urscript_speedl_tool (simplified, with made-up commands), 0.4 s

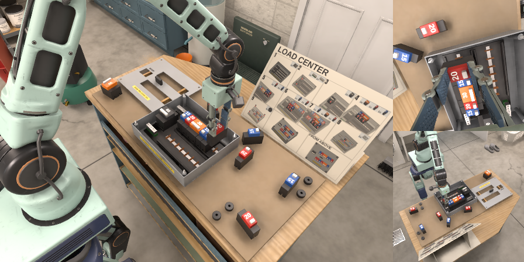R 63 620 562, -1 100 0, -75 -1 -66, 37. Base. Camera 774, -1 75 66, 100 1 0

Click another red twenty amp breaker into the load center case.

speedl(in_tool([-0.002, 0.005, 0.075, 0.00, -0.02, 0.03]), a=5)
rq_move(209)
set_base([0.000, 0.000, 0.000])
